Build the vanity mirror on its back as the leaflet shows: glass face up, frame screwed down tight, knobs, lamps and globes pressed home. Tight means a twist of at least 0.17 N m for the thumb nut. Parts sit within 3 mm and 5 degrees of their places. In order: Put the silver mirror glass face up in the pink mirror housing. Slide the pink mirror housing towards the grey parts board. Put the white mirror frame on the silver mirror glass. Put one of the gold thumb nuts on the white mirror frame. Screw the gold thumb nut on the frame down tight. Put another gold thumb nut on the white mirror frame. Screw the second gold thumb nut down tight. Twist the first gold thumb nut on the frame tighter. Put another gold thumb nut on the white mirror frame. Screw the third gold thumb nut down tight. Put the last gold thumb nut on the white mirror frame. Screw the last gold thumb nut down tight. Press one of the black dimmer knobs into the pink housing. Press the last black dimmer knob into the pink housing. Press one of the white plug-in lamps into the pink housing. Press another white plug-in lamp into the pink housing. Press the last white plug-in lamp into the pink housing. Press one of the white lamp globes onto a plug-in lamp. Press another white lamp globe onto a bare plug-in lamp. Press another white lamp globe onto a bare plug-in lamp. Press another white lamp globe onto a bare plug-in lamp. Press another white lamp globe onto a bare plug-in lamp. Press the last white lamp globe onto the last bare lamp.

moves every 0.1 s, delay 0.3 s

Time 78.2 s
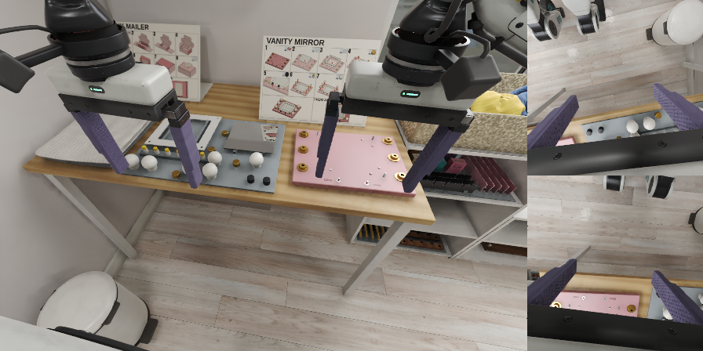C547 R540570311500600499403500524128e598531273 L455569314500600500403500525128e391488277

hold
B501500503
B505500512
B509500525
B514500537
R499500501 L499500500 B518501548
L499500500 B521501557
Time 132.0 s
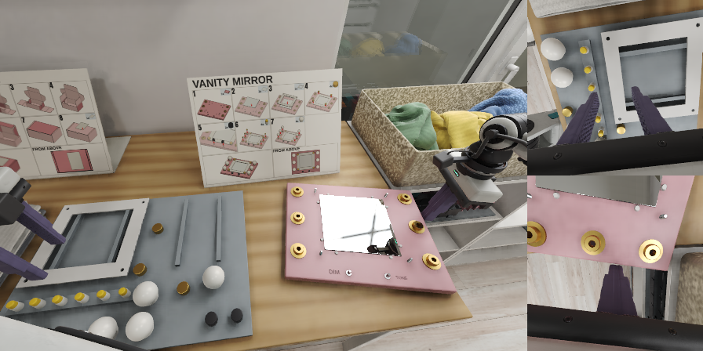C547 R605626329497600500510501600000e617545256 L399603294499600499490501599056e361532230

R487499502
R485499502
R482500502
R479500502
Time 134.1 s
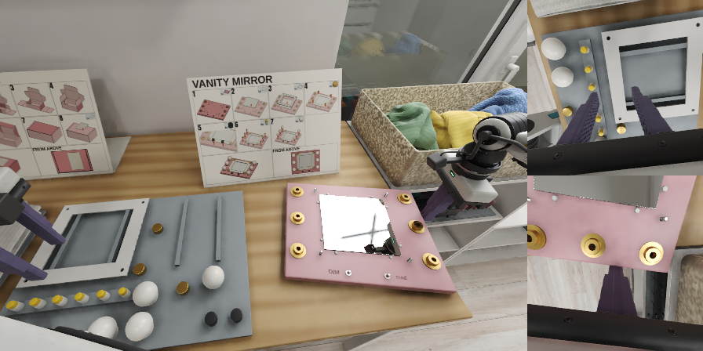C547 R604626328500600500510500599000e616544256 L398602294499600499490501599056e361532230

R483493503
R484492503
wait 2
L499501500
R493497501
hold
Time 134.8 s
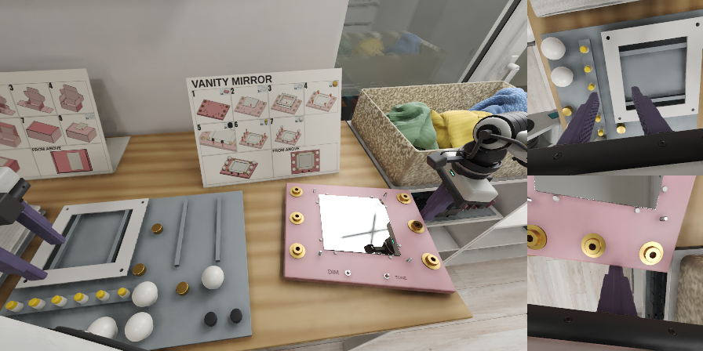C547 R603625329499600500510500600000e616544256 L398602294499600499489501599056e361532230

hold
R493499501
R491500501
R489501501
R486503501
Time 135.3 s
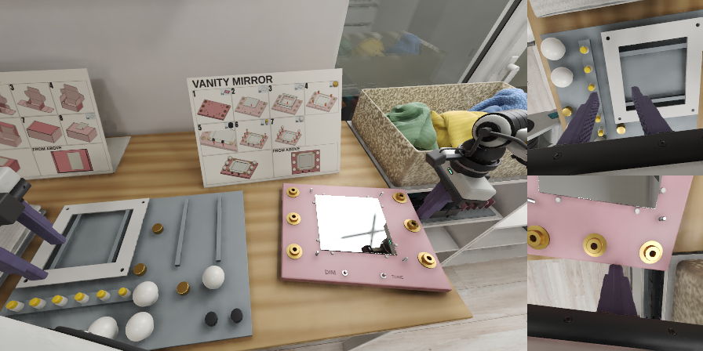C547 R602625329498600500510500600000e616544256 L399603294499600499489501599056e361532230

R484504501
R482504501500498503500
R480503501499497503500
R484503500499498502500
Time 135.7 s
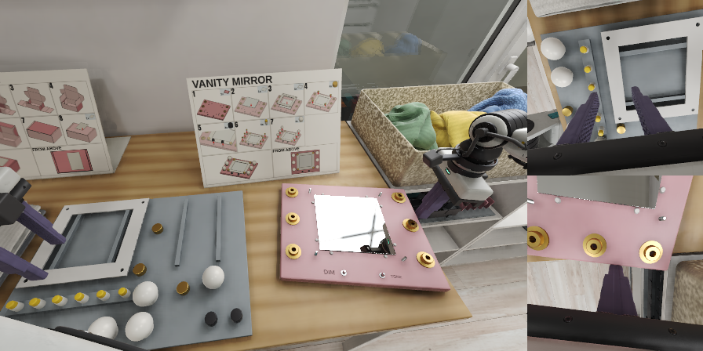C547 R601625329499600500510500599000e616544257 L399603294499600499490501599056e361532230

R485503500500498502500
R485503500500497502500
R482502500
R481502500500497503500
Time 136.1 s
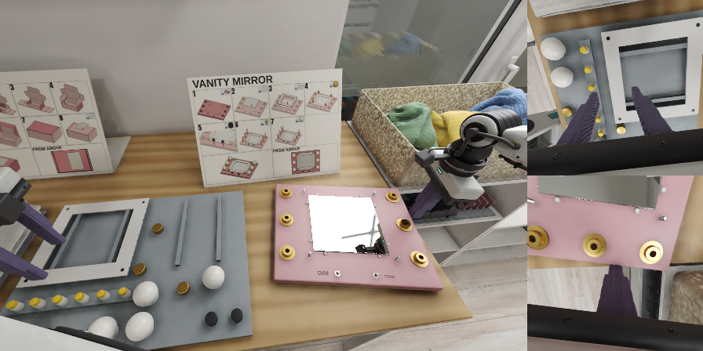C547 R597625330499600500508500600000e615544258 L399603294499600499490501599056e361532230

R480501500499496503500
R480501501
R479501501500497503500
R480501500500497503500
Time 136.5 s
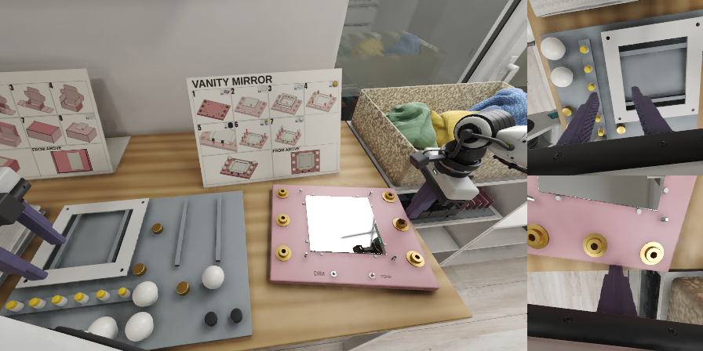C547 R595625330499600500505500600000e614544258 L399603294499600499490501599056e361532230

R481500499
R483500500500498503500
hold
hold
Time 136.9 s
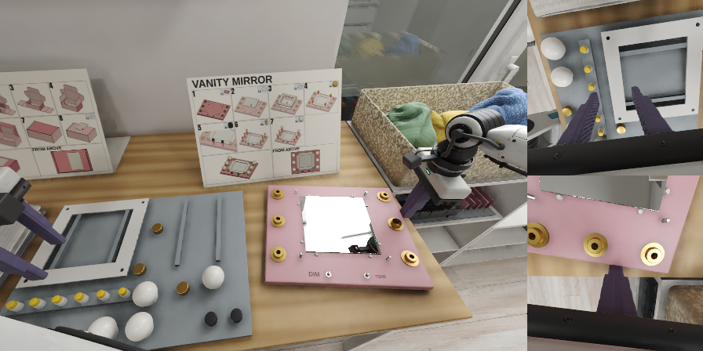C547 R591626330500600500503500600000e613545260 L399603294499600499489501599056e361532230

hold
R491501499
hold
R492501499 L499502500500500500491
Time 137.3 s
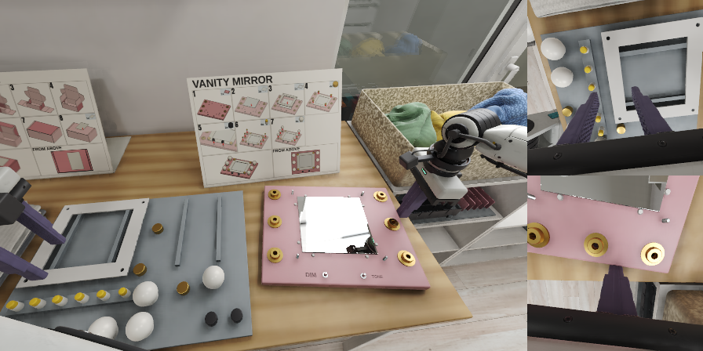C547 R589625330499600500502500600000e613545260 L399603294499600499490501599056e361532230

R494501499 L499507500e499503498
R496500500 L499512500
R499500500 L499517501501501500500
R502498499499499502500 L500520501
R504494499 L500520500
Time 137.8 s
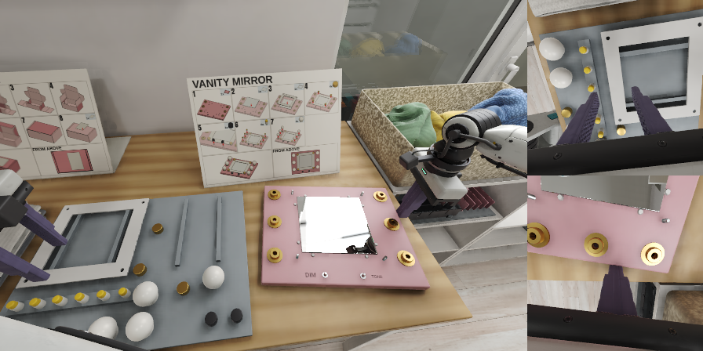C547 R590626330499600500502500600000e613545260 L398605294499600499489501599056e361533230

R504490500 L500517500
R501485500 L500512500
R499481500 L500509500
R499480500 L500508500
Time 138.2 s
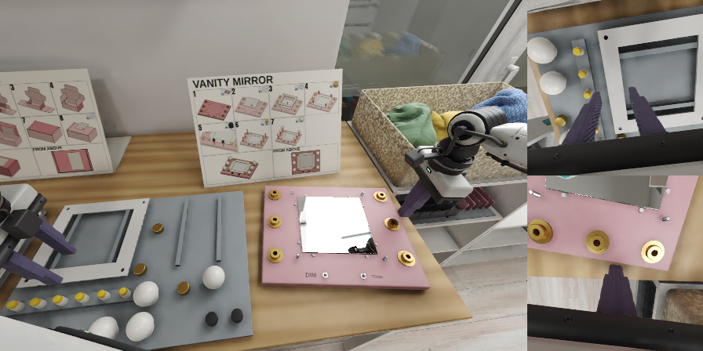C547 R591623330497600499501501600000e614544259 L398614294499600499490500600047e361532231

R498483496500500501500 L500508500
R493488490500501504500 L500509500
R490491486500501505500 L500509499
R489493484500501506500 L500508500
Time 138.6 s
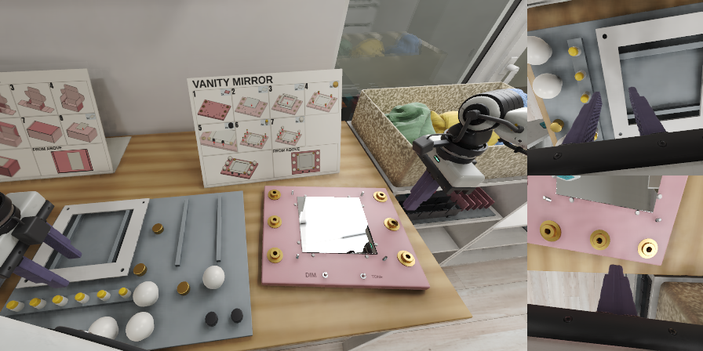C547 R590615330496600500500500600000e615541258 L398618294499600500490500600047e361532232

R490494486500501506500 L500508500
R493496489500501504500 L500508500
R495497493499501503500 L500508500e499504501
L500507500
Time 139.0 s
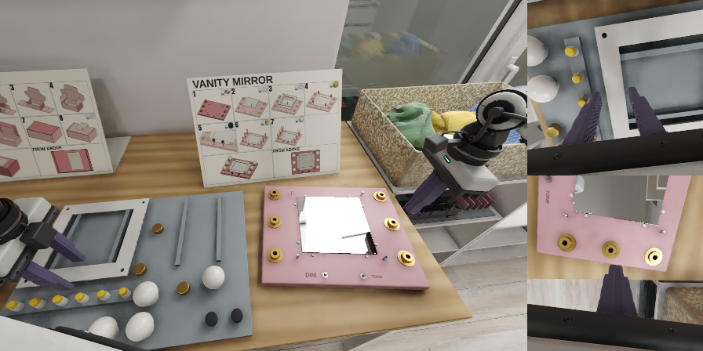C547 R586612323488599501502500600000e619540253 L398622294499600500490500600047e361532234

R499500500 L500508500
L500508500499500499500
hold
hold
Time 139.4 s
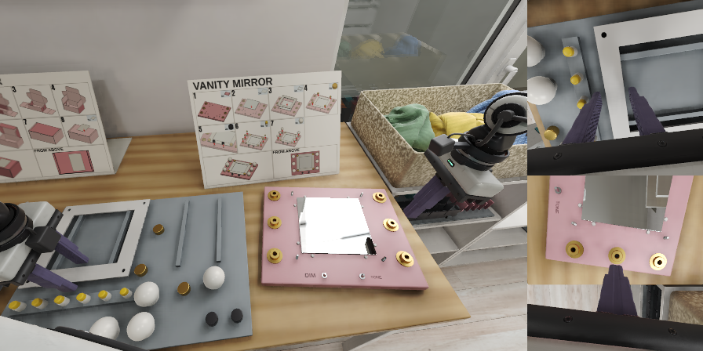C547 R584612322485599500503500600000e620541252 L398624295499600501490499600046e361533234

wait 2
R499500502
hold
R499500501
hold
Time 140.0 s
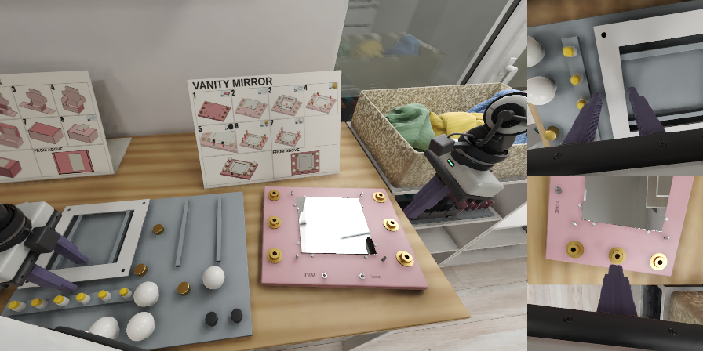C547 R584612322485599500503500600000e620541252 L398624295499600502490498600046e361533233

hold
L500506500
L500505500
L500502501
L500500501
L500498501
L500497501
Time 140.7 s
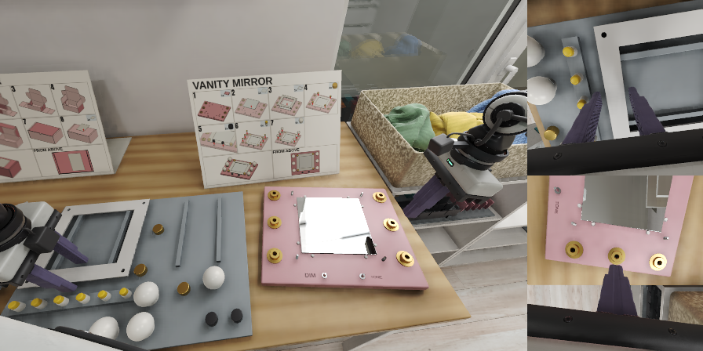C547 R584612322485599500503501600000e620541252 L398624294500600501490499600047e361533233

L500498500
hold
hold
L500500500500500500492
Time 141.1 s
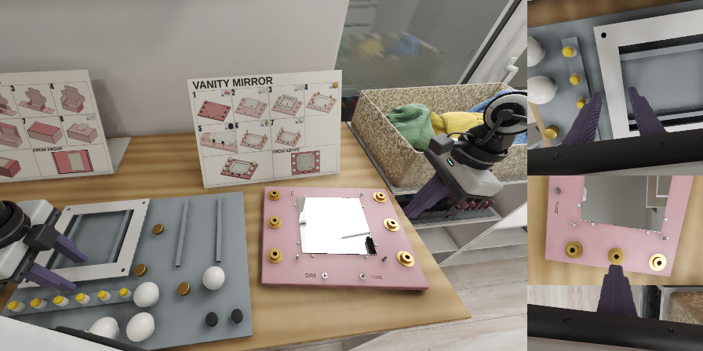C547 R584611322485599500503501600000e620541252 L398623295500600500490500600047e361533233

hold
hold
hold
hold
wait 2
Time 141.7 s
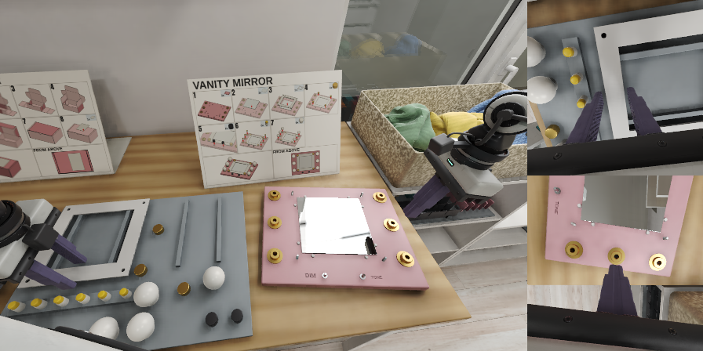C547 R584612322485599500503501600000e620541251 L398623295500600500490500600039e361533233

hold
L500501500
hold
L500502500
L500503500
L500503500
L500503500
hold
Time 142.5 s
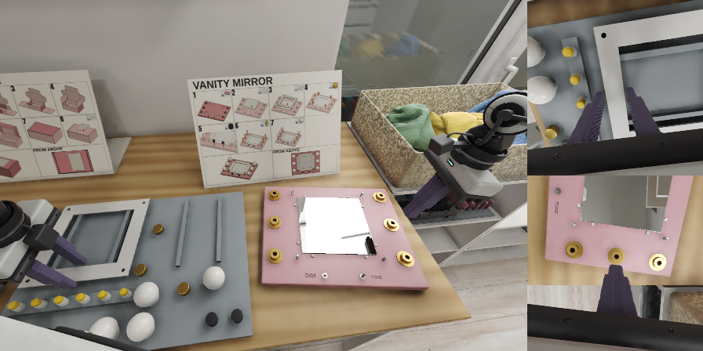C547 R584612322485599500503501600000e620541252 L398623295500600500490500600039e361533233

L500504500
hold
hold
R492495499 L500499500
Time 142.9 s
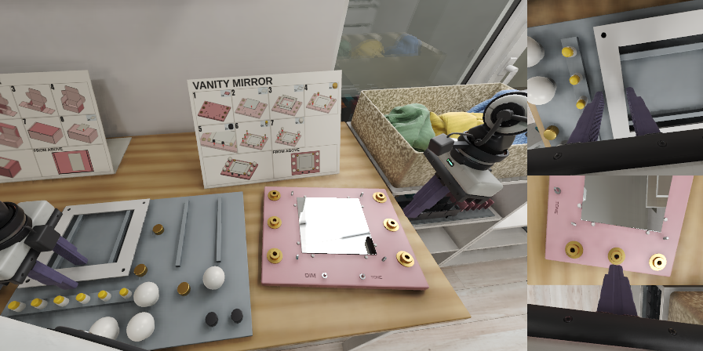C547 R584612322485599500503501600000e620541252 L398624295500600501490499600039e361533234

R483489497 L500494499
R473483495 L500487500
R468481495500501500507 L500481500
R471487497499506500500 L498480501
R478493499498512501510 L496481501
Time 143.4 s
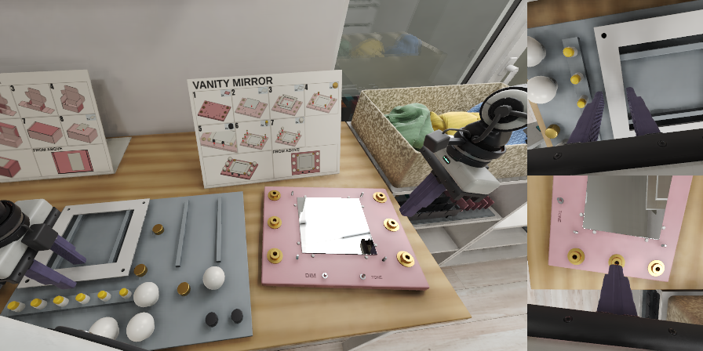C547 R577607320486599500503500600000e619539253 L398621294500600500490500600039e361533232

R482497500498515502500 L492482504
R483498501498515502505e496497506 L486483508500500499518
R482499502498515502500e495496507 L478487512500500498500
R482499503498516502505 L472492514500500497536
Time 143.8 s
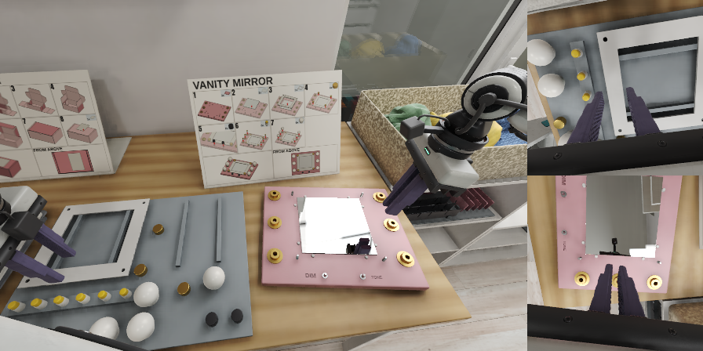C547 R567603320485599500519502598010e617538256 L396612295500600500490500600039e361533230

R483500502498516502500 L470495515500500497500
R482501502498516501505 L469496515500500498518
R482501503498516501500 L469496516500500498500e499504507
R482500503498516502505 L469496516501500498509
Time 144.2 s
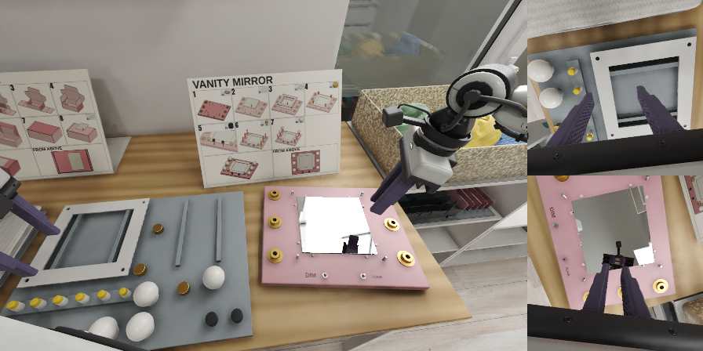C547 R560602321483598501539506592020e615536258 L387607300504600500490500600075e362533229

R482499503498516502500 L470496516501500498500
R482499503497516501505 L471496515501499498500
R482500503497516501500 L476497512
R482500503498516502505 L483498509500500499500
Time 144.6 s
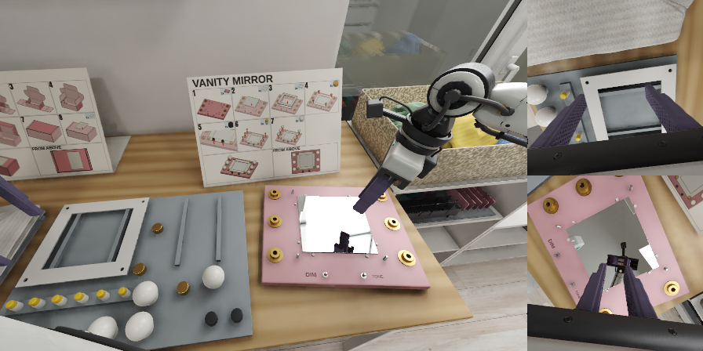C547 R551601322481598503563510577030e611536263 L372604309509600500491500600100e361533233

R482500503498516502500 L491499505
R482501503498516502505
R482501503498516501500
R482500502498516501505
